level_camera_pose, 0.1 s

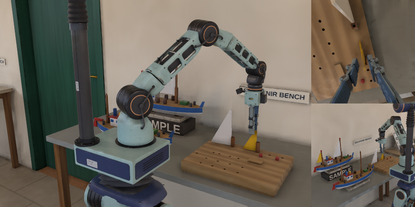R 440 499 1373, 2 100 -1, 57 -1 82, 26. Base. Camera 609, 0 26 97, 100 1 0
R610625593502600499557499582026 B500500500

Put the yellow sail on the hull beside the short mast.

R610634593
